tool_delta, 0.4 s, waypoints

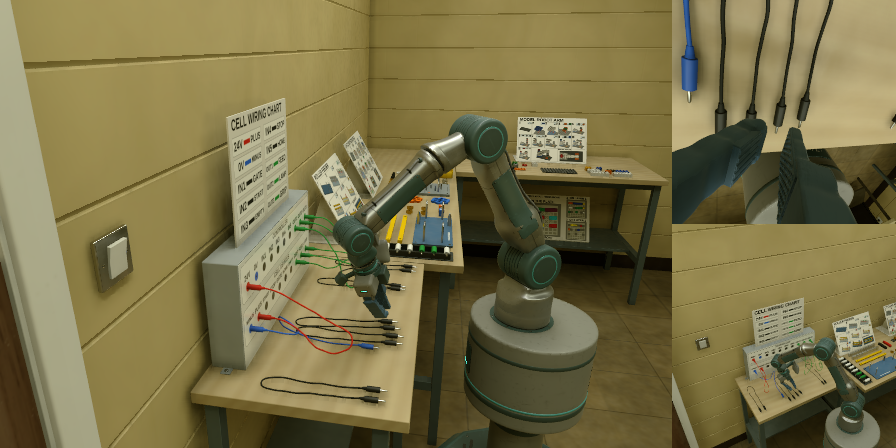R 120 636 1142, 33 90 29, 25 -38 89, 17. Base. Camera 716, 0 34 94, 100 0 0

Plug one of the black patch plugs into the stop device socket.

R509502559497503491500 B500500500
